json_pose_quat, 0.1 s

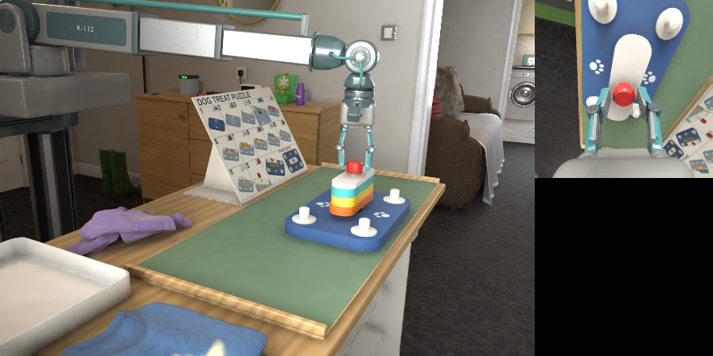R 854 144 146, 0 0 -100, -98 -21 0, 43. Camera 1121 -847 389, -42 87 -27, 90 44 1
{"arm": {"position": [0.854, 0.144, 0.146], "rotation": [0.001, -0.779, 0.627, 0.000], "gripper": 0.043}}

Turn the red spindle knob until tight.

{"arm": {"rotation": [0.001, -0.925, 0.380, 0.001]}}
